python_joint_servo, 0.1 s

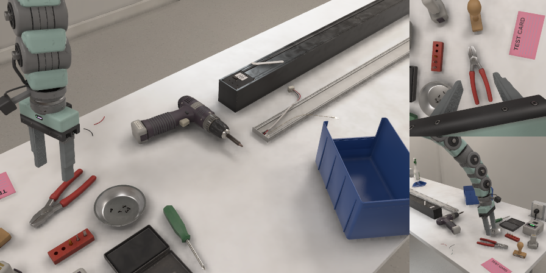R joints -10 30 -29 -12 -14 -12 62, 521 430 97, 20 6 -98, 29 -96 0, 66. Torso joints 455. Base. Camera 709 1088 747, -50 -54 -68, -74 68 1
arm.servo_j([-0.171, 0.529, -0.505, -0.208, -0.247, -0.211, 1.078])
arm.gripper.move(0.066)
torso.move(0.455)
base.move(0.000, 0.000, 0.000)

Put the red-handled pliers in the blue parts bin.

arm.servo_j([-0.181, 0.532, -0.503, -0.212, -0.245, -0.206, 1.086])
